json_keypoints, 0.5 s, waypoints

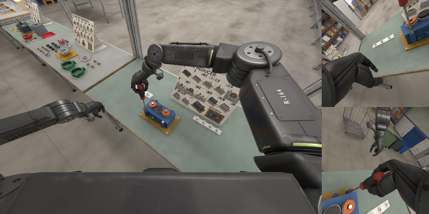R 500 101 1145, 0 -2 -100, -15 99 -2, 25, tips 12 21 104, 20 59 105, 5 57 104, -8 34 52, -18 33 47. L 421 323 1043, 0 0 -100, -99 17 0, 10, tips 13 -24 105, 13 -56 106, 5 -37 62, -9 -34 55, -18 -33 50. Base. Head 0 56. Camera 125 2 1550, 56 0 -83, 0 -100 0
{"right": {"points": [500.1, 102.5, 1264.6, 503.8, 78.3, 1145.0, 497.1, 122.8, 1144.2], "thumb": [11.9, 20.7, 104.0], "index": [19.9, 59.1, 105.0], "middle": [5.4, 57.4, 104.4], "ring": [-8.1, 33.6, 52.2], "little": [-17.6, 32.9, 47.4]}, "left": {"points": [421.1, 323.1, 1162.6, 406.2, 325.6, 1042.6, 435.7, 320.5, 1042.6], "thumb": [13.0, -23.7, 105.0], "index": [12.7, -55.7, 105.7], "middle": [5.4, -36.7, 62.3], "ring": [-8.5, -33.9, 55.3], "little": [-18.1, -33.2, 49.7]}, "base": [0.0, 0.0, 0.000], "head": [0.000, 0.976]}

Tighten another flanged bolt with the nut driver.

{"right": {"points": [499.0, 101.0, 1265.9, 494.4, 86.8, 1145.9, 503.2, 115.5, 1145.9], "thumb": [15.5, 45.6, 95.1], "index": [18.2, 45.2, 102.0], "middle": [4.4, 44.5, 100.4], "ring": [-8.1, 34.0, 48.7], "little": [-17.2, 34.2, 43.7]}, "left": {"points": [421.2, 323.9, 1162.3, 406.3, 326.4, 1042.3, 435.5, 321.4, 1042.3], "thumb": [12.8, -23.2, 105.0], "index": [12.6, -55.4, 105.7], "middle": [5.3, -36.0, 61.7], "ring": [-8.6, -33.9, 55.0], "little": [-18.1, -33.3, 49.7]}, "base": [0.0, -0.1, 0.000], "head": [-0.002, 0.976]}
